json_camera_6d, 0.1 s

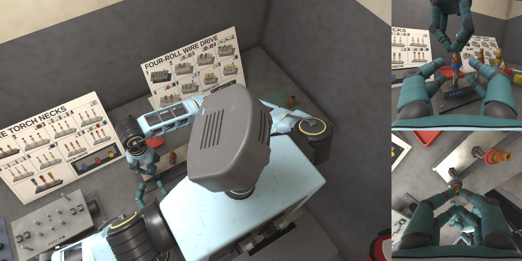R -168 124 986, 6 53 85, 99 9 -13, 4, tips 18 -8 131, 19 12 131, -19 6 130, -19 -4 130. L -153 192 1001, -11 -95 30, 99 -11 4, 42, tips 19 29 131, 19 -30 132, -19 -29 131, -19 29 131. Base. Camera 1079, -2 -50 -86
{"right": {"position": [-0.168, 0.124, 0.986], "rotation": [0.144, -0.842, 0.519, 0.988, 0.091, -0.125], "gripper": 0.004, "thumb": [0.018, -0.008, 0.131], "index": [0.019, 0.012, 0.131], "middle": [-0.019, 0.006, 0.130], "ring": [-0.019, -0.004, 0.130]}, "left": {"position": [-0.153, 0.192, 1.001], "rotation": [0.003, -0.302, -0.953, 0.994, -0.107, 0.037], "gripper": 0.042, "thumb": [0.019, 0.029, 0.131], "index": [0.019, -0.030, 0.132], "middle": [-0.019, -0.029, 0.131], "ring": [-0.019, 0.029, 0.131]}, "base": [0.000, 0.000, 0.000]}

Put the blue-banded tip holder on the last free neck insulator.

{"right": {"position": [-0.172, 0.123, 0.988], "rotation": [0.355, -0.798, 0.488, 0.934, 0.274, -0.231], "gripper": 0.000, "thumb": [0.019, 0.002, 0.126], "index": [0.019, -0.009, 0.120], "middle": [-0.019, -0.011, 0.121], "ring": [-0.019, 0.012, 0.121]}, "left": {"position": [-0.153, 0.192, 1.001], "rotation": [0.003, -0.302, -0.953, 0.994, -0.107, 0.037], "gripper": 0.042, "thumb": [0.019, 0.029, 0.131], "index": [0.019, -0.029, 0.131], "middle": [-0.019, -0.028, 0.131], "ring": [-0.019, 0.029, 0.131]}, "base": [0.000, 0.000, 0.000]}
